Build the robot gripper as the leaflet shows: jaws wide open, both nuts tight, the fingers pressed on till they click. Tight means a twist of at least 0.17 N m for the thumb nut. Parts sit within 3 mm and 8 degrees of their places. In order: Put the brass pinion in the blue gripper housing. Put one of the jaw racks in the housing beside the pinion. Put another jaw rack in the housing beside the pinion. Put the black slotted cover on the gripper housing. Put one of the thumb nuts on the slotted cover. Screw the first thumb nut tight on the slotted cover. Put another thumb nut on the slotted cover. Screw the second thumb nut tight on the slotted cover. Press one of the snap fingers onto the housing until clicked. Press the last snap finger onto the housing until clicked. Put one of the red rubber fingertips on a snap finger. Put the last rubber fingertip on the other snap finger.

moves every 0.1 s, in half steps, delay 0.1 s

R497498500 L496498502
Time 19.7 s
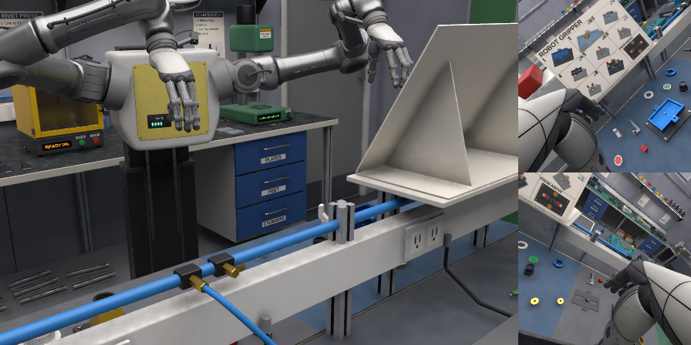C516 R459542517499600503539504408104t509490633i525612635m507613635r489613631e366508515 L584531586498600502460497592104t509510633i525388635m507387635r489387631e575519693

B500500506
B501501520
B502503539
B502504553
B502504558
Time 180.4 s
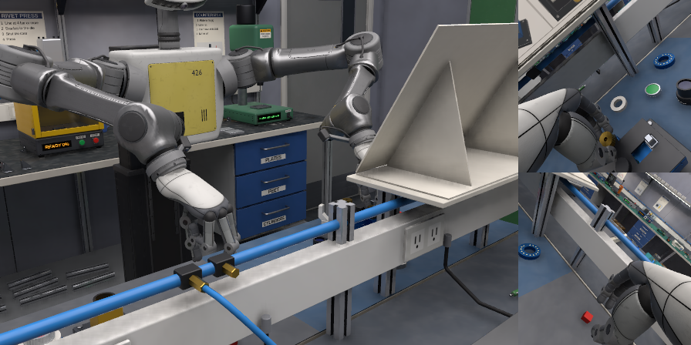C516 R478585442497600502582504442032t515526634i526575636m507575636r489543571e383514505 L567598531499600504465496593017t516466634i525431635m506434635r489455563e575515638

L499498501497568503500t500486496e485450487
L499498501499554501500t500486496r500499499
L500496500497550500500t500486496r500499499e480466469
L500498500499552499500t500486496e499520487
L500498500500558500500t500486496e518580502
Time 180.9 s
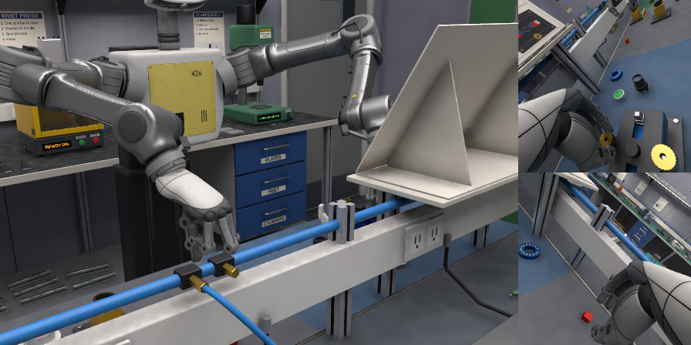C516 R478584442498600502582503442032t515526634i526575636m507575636r489543571e383514505 L565598529500600502522498598017t516466634i525431635m506434635r489454560e572503638

L499498501501562501500t500486496m500504499e521612505
L499498501501566501500t500486496e509608489
L499498501500582500500t499486496
L499498501501600501500t499486496
L497498503500578503500t499486496
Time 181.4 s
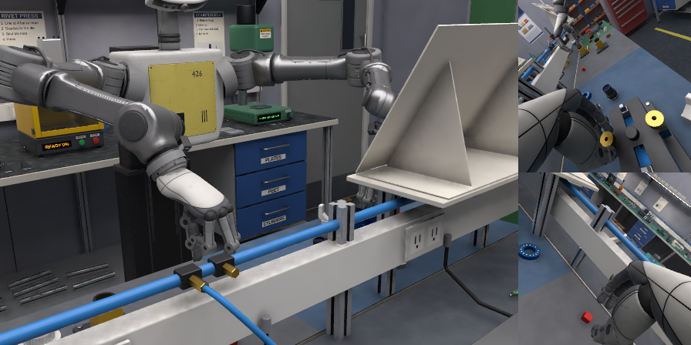C516 R478584442497600502582503442032t515526634i526575636m507575636r489543571e383515505 L561598529502600502575497566017t516466634i525431635m506434635r489454560e575524636

L497498503501536501500t499486496
Lt499486496
L497496506t499486496
Lt499486496
Lt499488496
Lt499495498i500502499m500501499
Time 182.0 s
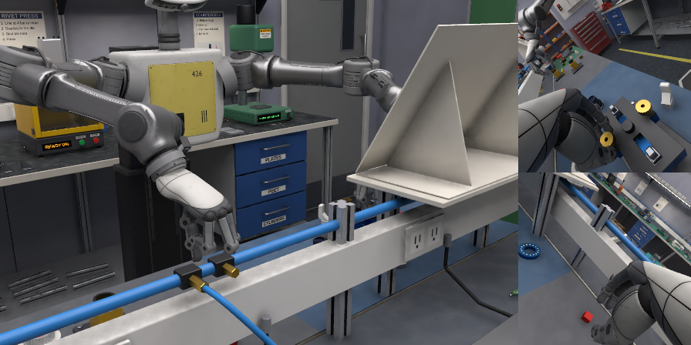C516 R478585442497600502582504442032t515526634i526575636m507575636r489543571e383515505 L560598530502600501590498544017t516466634i525432635m506435635r489454560e571530628

L498496504t500500499i500499500m500499500
Lt500501500
L498496504500498500500i500499500m500499500
L498498504500462500500i500499500m500499500e514484525
L501500504501418499500t500501500i500497500m500497500e526456558
L503498506500406500500t499504500i500495500m500494500r500501502
L500494506497420500500t499504500i500497500r500501506
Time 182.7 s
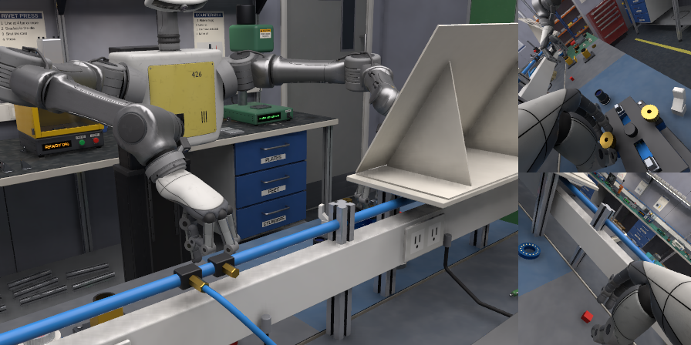C516 R478585442497600503582504442032t515526634i526575636m507575636r489543571e383515505 L561598529502600504574496567022t515469634i525430635m506432635r489454560e574526634

L497496503497428500500t500502500i500499500r500503507e499432517
L499498501497434500500r500502507e490426501
L498498504497438500500m501499500r500501505e489438494
L495498507499442501500r500500504e497480500
L494498505499444501500e507520507
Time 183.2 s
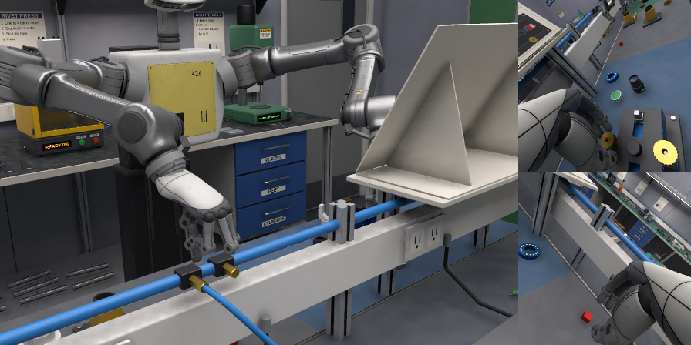C516 R478585442497600503582504442032t515526634i526575636m507575636r489543571e383514505 L565598529500600504519497598029t515472634i525427635m506427635r489457569e574508640

L498502504499436499500e510544505
L500500503499414499500e503546489
L499498501499394499500e492538464
L497498500499384499500e478528434
L493498498499382499500e464518413
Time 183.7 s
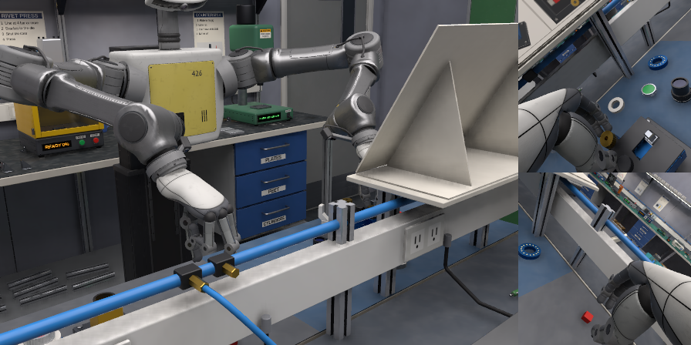C516 R478585442497600502582504442032t515526634i526575636m507575636r489543571e383515505 L569598532497600502452497588028t515471634i525427635m507426635r489457571e575515639

L496498501501382499500e454514402
L497500503503382497500e445516398
L499496501503382497500e438520397
L497498503504396499500e440524411
L496498504504440499500
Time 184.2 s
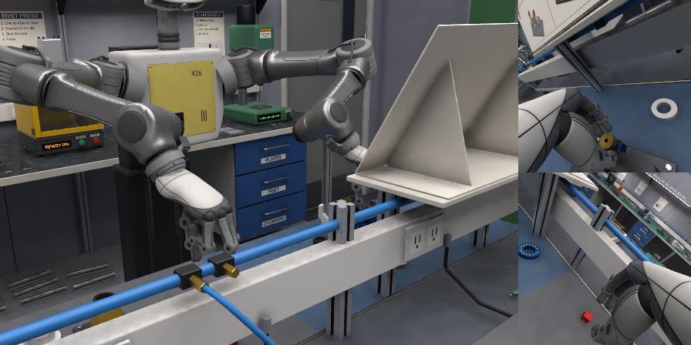C516 R478585442497600502582503442032t515526634i526575636m507575636r489543571e383514505 L569598537497600497400497502029t515472634i525427635m507426635r489457571e565519618

hold
L500496506501496499500
hold
L500500503
hold
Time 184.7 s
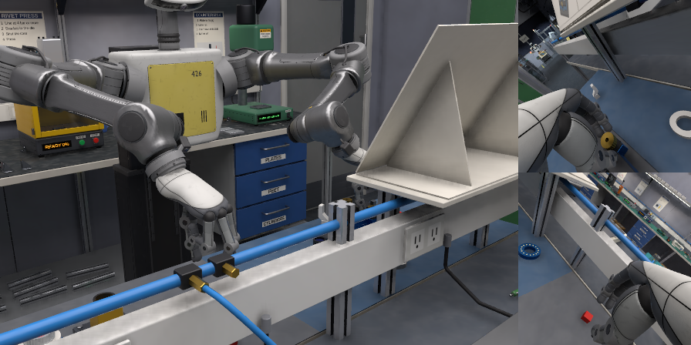C516 R478584442497600502582503442032t515526634i526575636m507575636r489543571e383514505 L568597539498600498403497475029t515472634i525427635m507426635r489457571e560520612

Lt500499500
Lt501496500i500503500m500504500
L500500503t501495500i500504500m500505500
Lt501495500i500504500
Lt501496500i500504500m500505500
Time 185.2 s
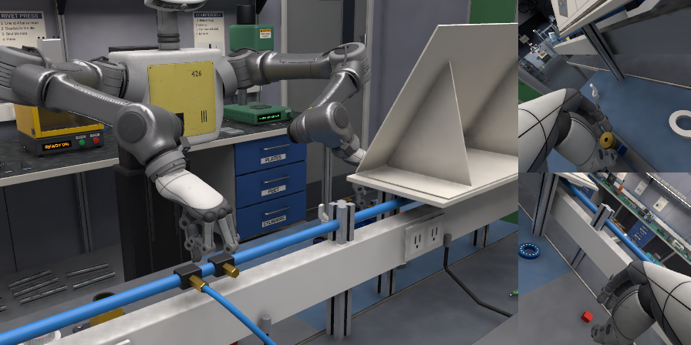C516 R478585442497600502582503442032t515526634i526575636m507575636r489543571e383515505 L568598539498600498403497475023t515469634i525429635m507429635r489457571e560521612

Lt500501500i500504500m500505500
Lt500499500i501500500m499500500
Lt501493498i500502499m499502499r500500499
L500500503500502500500t501487497i499504499m499503498r500500497
L500498503500534500500t502484495i499506498m500506497
L501498504500578500500t501486496r500500497
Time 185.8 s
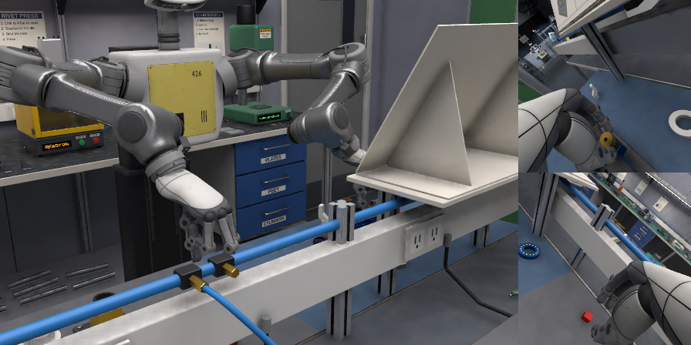C516 R478585442498600502582503442032t515526634i526575636m507575636r489543571e383515505 L568598539498600498403497476018t516466634i526432635m506432635r489456570e560521611

L503498506499608501500t501486496i499508498m500507498r500500497e552482577
L504498504499618501500t501487496i499507498r500500497e551482586
L503498503497618500500t501486496m500506498r500500497e547490590
L503498503497618500500t501486496r500499497e540496585
L503498503499618501500t501486496r500499497e532492576
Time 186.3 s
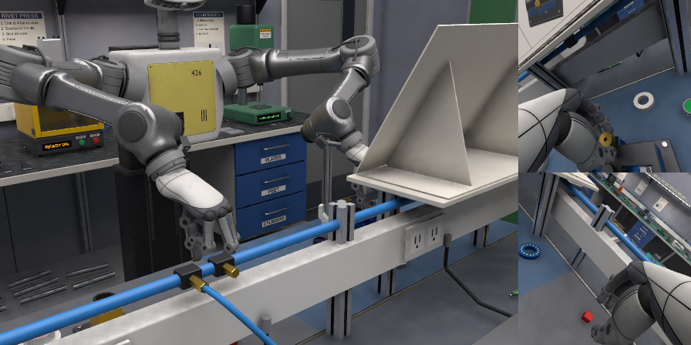C516 R478585442497600502582503442032t515526634i526575636m507575636r489543571e383515505 L569598534498600501419497558016t516466634i526433635m506433635r489456565e571517630

L501498504500618503500t501486496r500499497e519478553
L500498503497600503500t501486496e503468524
L501498501497574503500t500486496r500499498e490454495
L501498501497556503500t500487496e480446475
L501498501499550501500t500487496r500498499e475450463
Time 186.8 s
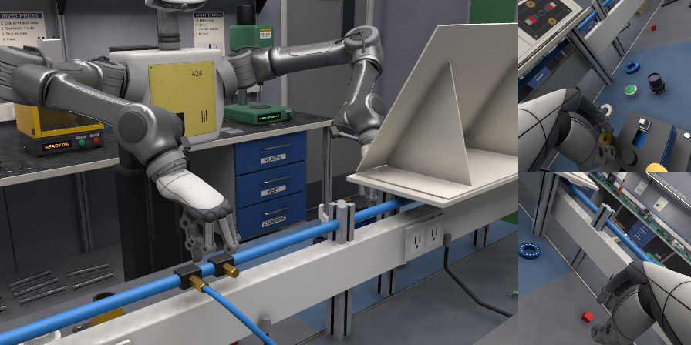C516 R478585442497600502582504442032t515526634i526575636m507575636r489543571e383515505 L566598530499600503497497600016t516465634i526432635m506433635r489455561e574509641

L501498499499550499500t500486496e488494475
L499498499499556499500t500486496e511558498
L499498501500562500500t500486496e524606508
L501496501501566501500t500485495e516618496
L501496501501576501500t500485495e499608469
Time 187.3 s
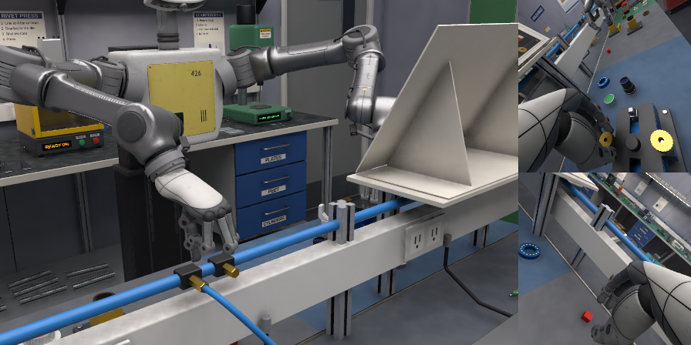C516 R478584442498600502582503442032t515526634i526575636m507575636r489543571e383514505 L563598529501600502544497590017t516466634i526433635m507434635r489453560e574513639

L500496500501596501500t500485495e473594432
L497496500500588503500t500486496e464556419
L496496501500548503500t500486496e473524444
L497496503501514501500t500486496
Lt500486496
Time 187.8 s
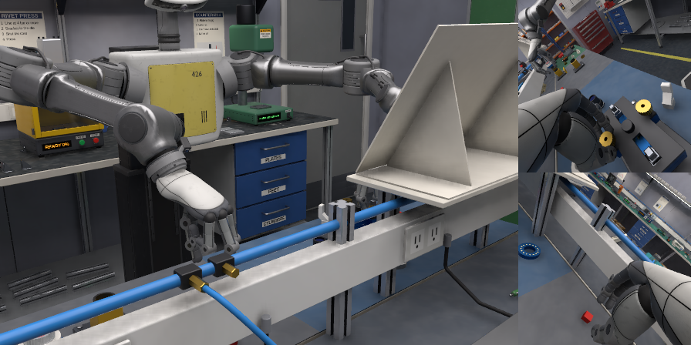C516 R478585442497600503582504442032t515526634i526575636m507575636r489543571e383515505 L560598530501600501589498545017t516466634i526433635m507434635r489453560e571530629

Lt500486496
L497496503501500499500t500493498i499503499m500503499
Lt500499500i501500500m500501500
L499496501t500501500i500499500m500499500
Li500499500
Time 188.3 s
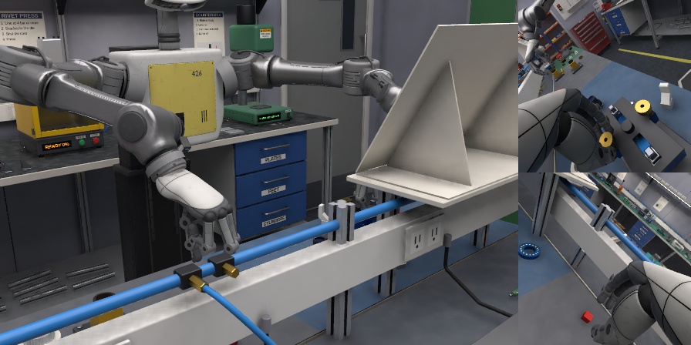C516 R478585442497600502582504442032t515526634i526575636m507575636r489543571e383514505 L559598530501600502590498544018t516467634i526432635m506433635r489453560e571530628

L500498503500476500500t500500499i500499500m500498500
L503498503501430499500t500500499i500498500
L503498506501406499500t500503500i500496500m500496500e528454566
L498496507497412500500e518438549
L497496506497424500500m500497500e503426524
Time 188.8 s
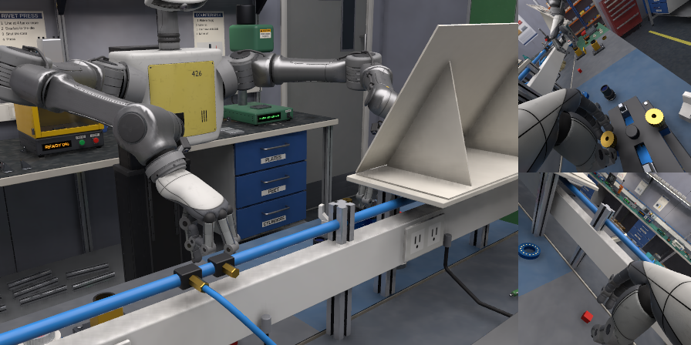C516 R478585442497600503582504442032t515526634i526575636m507575636r489543571e383514505 L562598529501600504566496575022t515469634i526429635m506431635r489453560e575525637

L500498503497430500500m500498500r500502505e494430508
L500498503497436500500e490442498
L496500504497440500500r500501506e496476501
L496498504497440500500i499500500r500501506
L497500506500432500500r500501505
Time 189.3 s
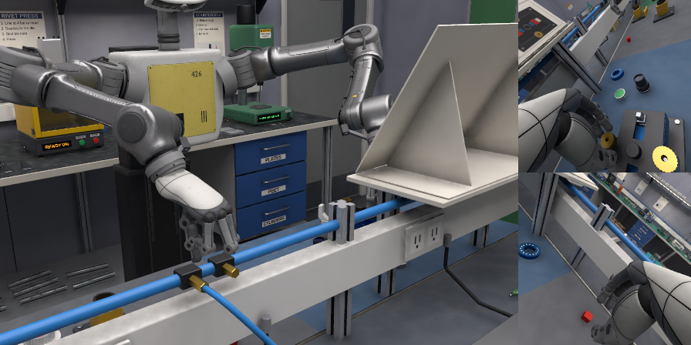C516 R478585442498600503582504442032t515526634i526575636m507575636r489543571e383515505 L565598529499600503511497599028t515472634i526427635m506427635r489455565e574509641

L498500504500412500500r500501504
L499500501499394499500r500501502e492538461
L497500500499384499500e478526434
L494498500500382497500e464516413
L496498501502382496500t500502500e454516402
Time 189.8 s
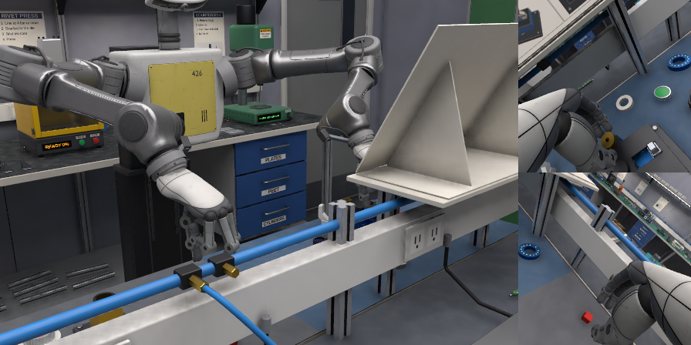C516 R478584442497600502582503442032t515526634i526575636m507575636r489543571e383514505 L569598532496600501435497576027t515470634i525427635m506427635r489457571e574518636

L496498501503382497500e445516398
L499498501503382497500e438520397
L497498503504396499500e442524412
L496498504504438499500e460516444
hold
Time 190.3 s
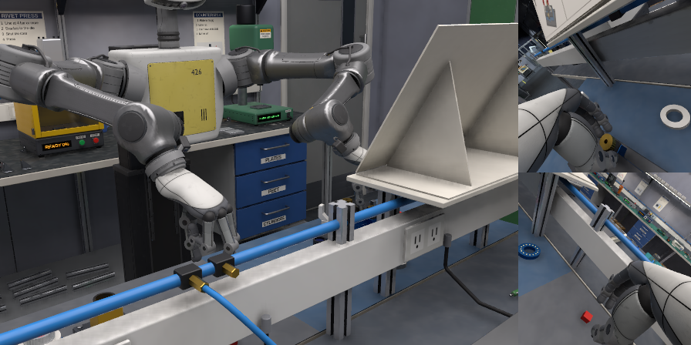C516 R478584442498600502582503442032t515526634i526575636m507575636r489543571e383514505 L569597538497600497401497485029t515472634i525427635m506427635r489457571e562521614

hold
hold
hold
Lt500499500i500499500
L501502501t501496500i500503500m500504500
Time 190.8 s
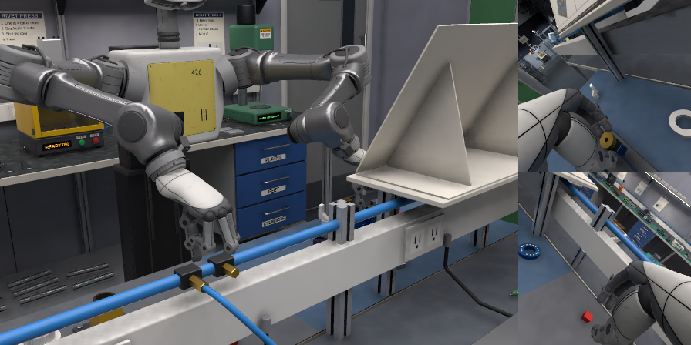C516 R478584442497600502582503442032t515526634i526575636m507575636r489543571e383514505 L568598539497600498403497476029t515472634i525427635m506427635r489457571e560522612

Lt501495500i500504500
Lt501495500m500504500
Lt501496500i500504500m500504500
Lt500501500i500504500m500505500
Li500502500m501500500
L500498503500506500500t500494499m500502499
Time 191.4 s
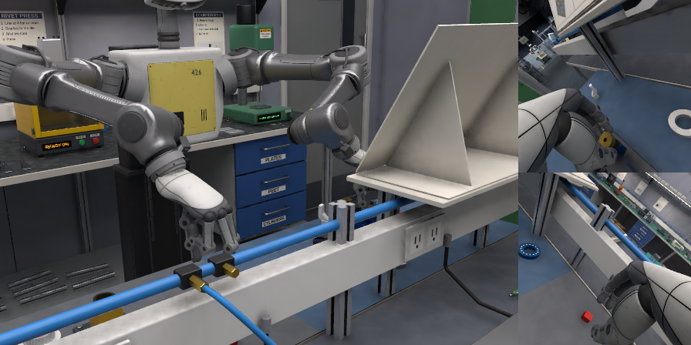C516 R478585442497600502582503442032t515526634i526575636m507575636r489543571e383514505 L568598538498600499403497476020t515468634i525432635m507432636r489457571e560522612

L500498503500546500500t501487497i499503499m500503498r500500497
L501498504499588501500t501484496i499506498m499506497
L503498506499612501500t501487496m500507497r500500497e553484582
L503498506497618500500t501487496i499507498m500508497r500500497e552484593
L503498506497620500500t501487496m500507498r500500497e547488593
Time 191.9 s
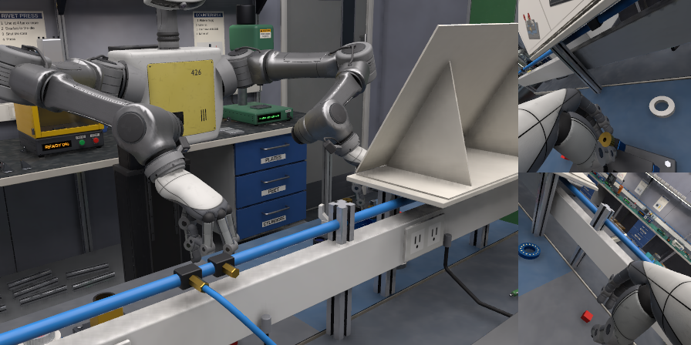C516 R478585442498600503582503442032t515526634i526575636m507575636r489543571e383514505 L569598536497600501403497526017t516466634i525433635m506433635r489457568e567520622

L503498506499620501500t501486496i499506498r500500497e539492587
L503498503499618501500t501486496r500499497e528486572
L503498503498614504500t500487496r500499497e515476546
L503498503497594503500t500486496r500499497e501460516
L503498503497572503500t500487496e488448490
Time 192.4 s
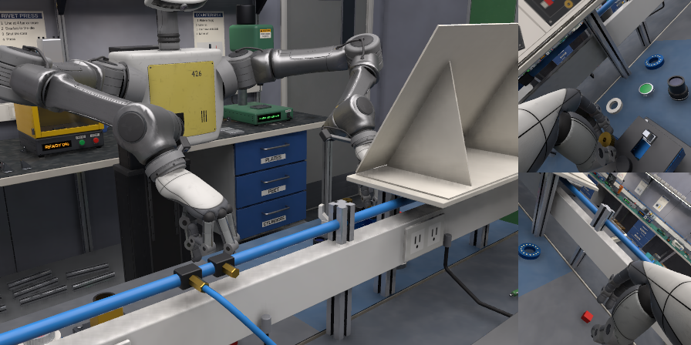C516 R478584442498600502582503442032t515526634i526575636m507575636r489543571e383514505 L567598530499600504474496596017t516466634i525433635m506433635r489456564e575515641

L503496503499558501500t500487496r500499498e477446472
L504496502499554501500t500487496e481470471
L504496499499556499500t500487496r500498499e502528487
L501496499500560500500t500487496e516582499
L501498501499564501500t500486496m500505498e516610499
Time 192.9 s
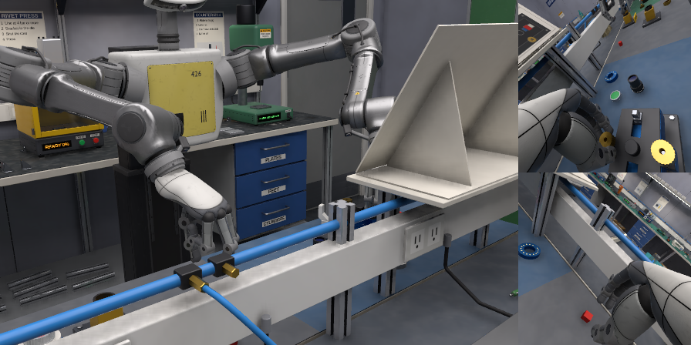C516 R478584442498600502582503442032t515526634i526575636m507575636r489543571e383514505 L564598529500600503530497595017t516467634i525433635m506434635r489454561e573508638

L501498501500570503500t500486496e502608482
L503496500501588501500t500486496
L500496500501596501500t499487496
L497498500500566503500t499488497i499508498
L499496501500528503500t499488497
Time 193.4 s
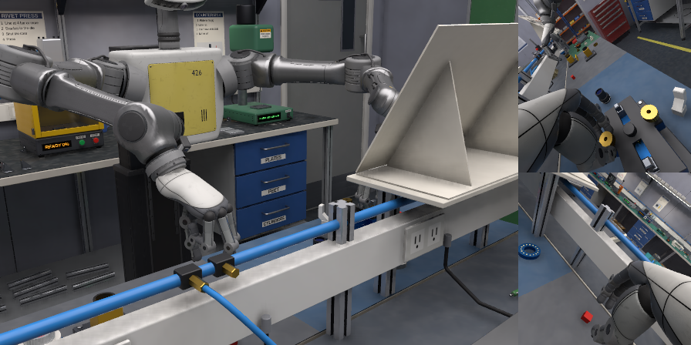C516 R478585442497600502582503442032t515526634i526575636m507575636r489543571e383514505 L560598530502600502584497554017t516465634i526432635m507433635r489453560e573530631

L498496504t499487496i499507498
L498498504500500500500t499487496
L499498501t499489497i499506498
Lt499492498i499504499m500504499
L499496501t500498500i500501500m500501500
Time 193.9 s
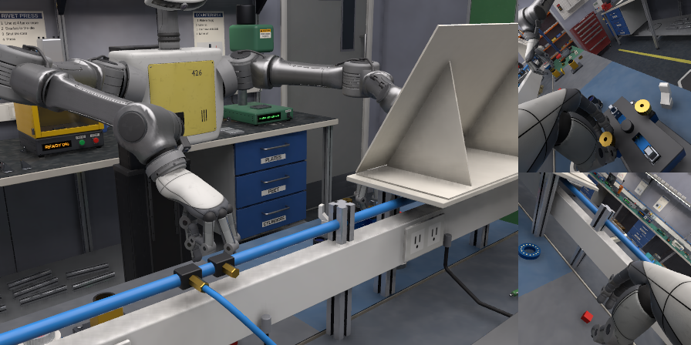C516 R478584442497600502582503442032t515526634i526575636m507575636r489543571e383514505 L560598530501600502590498544017t516466634i526433635m507433635r489453560e571532628

Lt500500499i500499500m500499500
L500496503t500500499
L500496503500490500500t500500499i500499500m500499500
L500498503500448497500t500501500i500499500m500499500e521480541
L501498504500412497500t500503500i500496500m500496500e529456568
L501496507497406500500t499504501i500495500e525446563
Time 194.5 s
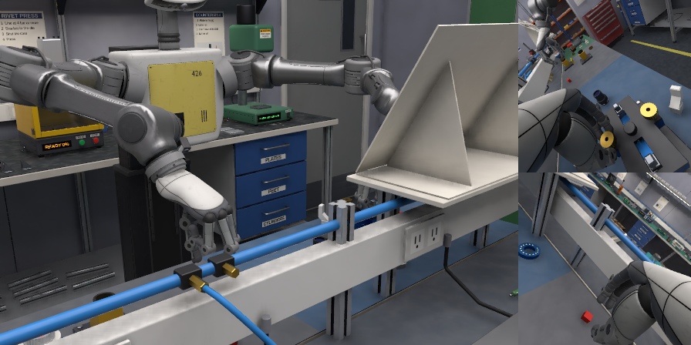C516 R478585442497600503582504442032t515526634i526575636m507575636r489543571e383514505 L561598529502600504577496564021t515468634i526430635m507431635r489453560e573530632

L500496506496418501500t500503500e510436534
L497498503497428500500i500499500m500498500r500502504e498432513
L497498503497432500500r500503507e494442505
L496496504499434501500r500503507e497468503
L495500507499436501500r500501506
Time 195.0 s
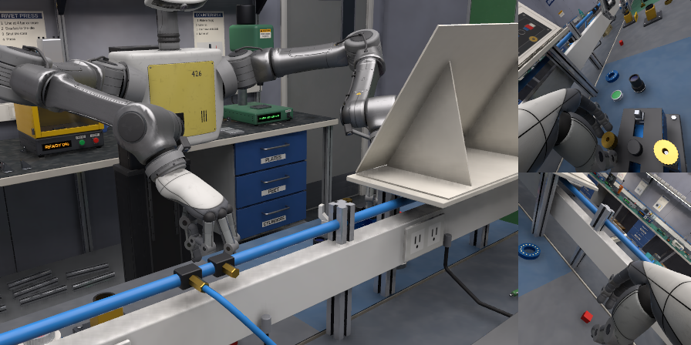C516 R478585442498600503582504442032t515526634i526575636m507575636r489543571e383514505 L565598529499600504519497598028t515471634i526426635m507427635r489456565e575513641

L497500506499432499500r500500504
L498502504499414499500r500500503
L499500501499394499500e492540464
L499498499499384499500e478526434
L494498497499382499500e466518415
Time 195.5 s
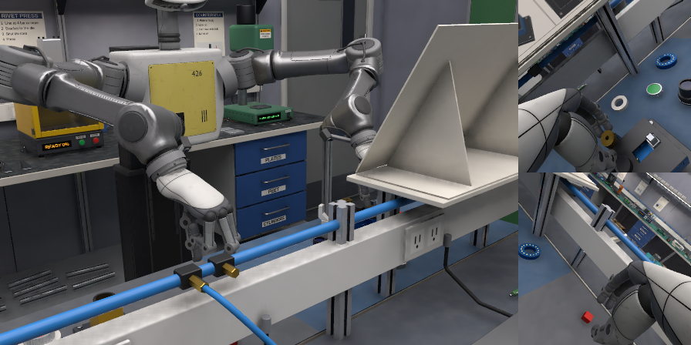C516 R478585442497600502582504442032t515526634i526575636m507575636r489543571e383514505 L569598532497600502445497584027t515470633i526427635m507427635r489457571e576519641

L494496500500382497500t499503501e456516402
L496500501503382497500t500501501e445518396
L497496503504382499500e439520398
L496502504504392499500e439526409
L497496503504434499500
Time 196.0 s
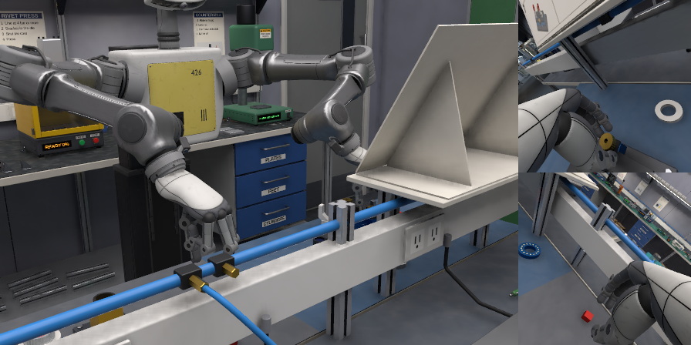C516 R478585442497600502582504442032t515526634i526575636m507575636r489543571e383514505 L569598538496600497400496495029t515472635i526427635m507427635r489457571e566523619

hold
L500498506501496499500
hold
hold
Lt501497500i499502500m500502500
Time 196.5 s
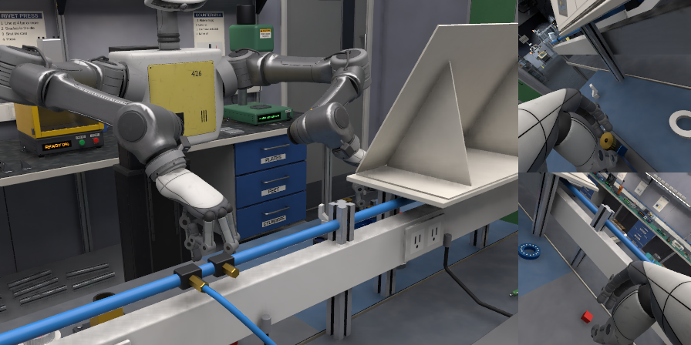C516 R478584442498600502582503442032t515526634i526575636m507575636r489543571e383514505 L568598539498600498403497475029t515472635i526427635m507427635r489457571e561524612

Lt501494500i499505500m500505500
hold
Lt501495500i500505500m500505500
Lt500500499i500505500m500505500
L500500503t500498500i500501500m500501500
L500500503t501492498i500502499m500502499
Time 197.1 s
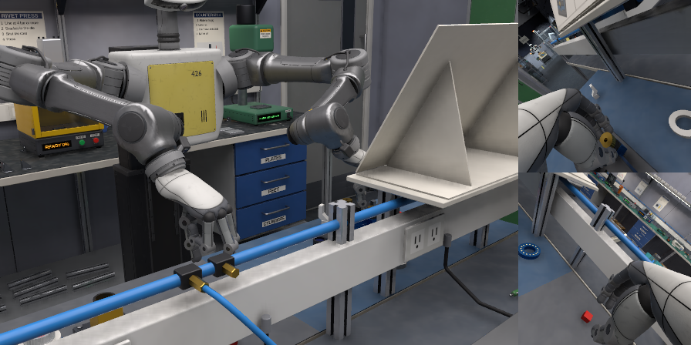C516 R478585442497600502582503442032t515526634i526575636m507575636r489543571e383514505 L568598539498600498403498476020t515469635i526432636m507433636r489457571e561524612

L500500503500508500500t502485496i499504498m500504497r500500497
L500498503500546500500t502483495i499506498m500506497
L501498504500588500500t501484495i499507498r500500497
L503498506499612501500t501485496r500500497e552482580
L504498504499618501500t501486496r500500497e552482593
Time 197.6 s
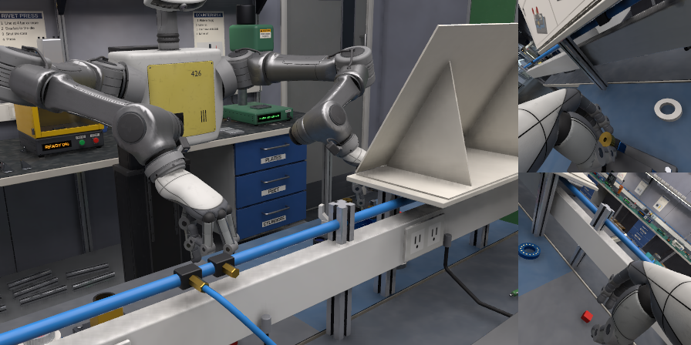C516 R478585442498600503582503442032t515526634i526575636m507575636r489543571e383514505 L569598536498600500401498516017t516466634i526432635m507433635r489457568e565523618

L503498503499620501500t501485496m500506498r500500497e545488591
L503498503499620501500t501485496r500499497e539492587
L503498503499620501500t501485496r500499497e528486572
L501498504497614503500t501485496r500499497e515474546
L501498504497594503500t501485495e501460518
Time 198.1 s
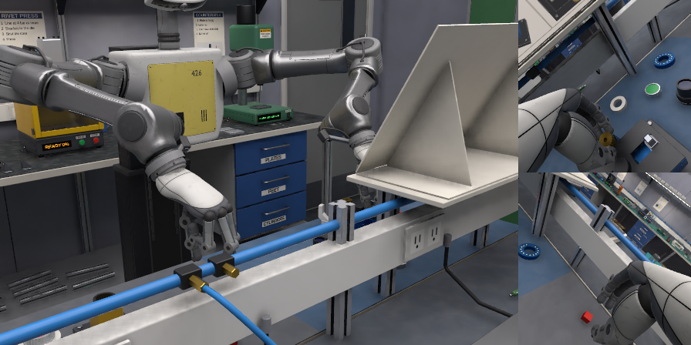C516 R478584442497600502582503442032t515526634i526575636m507575636r489543571e383514505 L567598531499600503465496593017t516466634i526433635m507433635r489456563e575518639

L501498501497574503500t501486496r500499498e489448491
L501498501499560501500t501486496e481450474
L503498500499556501500t501486496r499498499e487478474
L503498500500560500500t501486496e502536487
L500498500500564500500t501486496e512586495
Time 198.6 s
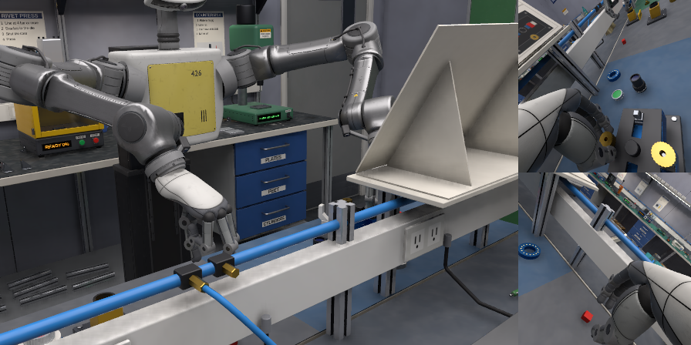C516 R478585442498600502582503442032t515526634i526575636m507575636r489543571e383514505 L564598529500600503526497597017t516466634i526432635m507433635r489454560e574508639

L499498501499568501500t501486496e509606492
L501498501501578501500t501486496e496606469
L501498501501596501500t501486496e473586429
L499498501500590503500t501486496i498508498e461554416
L496498501500554503500t501487496i498509497
